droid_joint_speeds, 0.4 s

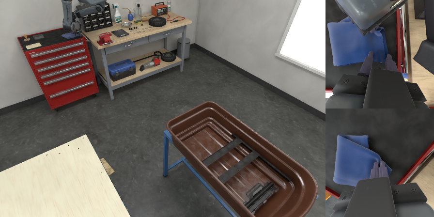R joints 23 -1 -30 57 -16 -58 21, 560 -29 991, 29 13 -95, 40 -92 0, 4. L joints 9 11 -58 78 16 -40 18, 462 -19 988, 62 -23 -75, -45 -89 -10, 36. Torso joints 753. Base. Camera -1779 1496 2049, 40 -62 -68, -84 -55 0

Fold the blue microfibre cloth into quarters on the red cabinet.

[0.00, 0.00, 0.00, 0.00, 0.00, 0.00, 0.00, 0.98, 0.01, -0.02, 0.05, -0.02, -0.09, -0.01, 0.04, 0.62, 0.000, 0.000, 0.000, 0.000]
